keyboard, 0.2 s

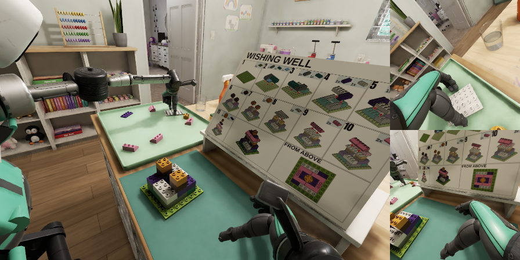R 109 329 233, -49 72 50, 72 0 70, 96, tips 15 -12 123, 21 106 124, 4 106 125, -13 107 122, -28 104 102. L -107 370 912, -1 100 3, 30 3 -95, 65, tips 12 7 124, 21 -72 125, 4 -73 125, -10 -41 66, -22 -39 59. Camera 393, 2 48 88, 100 -4 0

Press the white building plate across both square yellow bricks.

L> x1
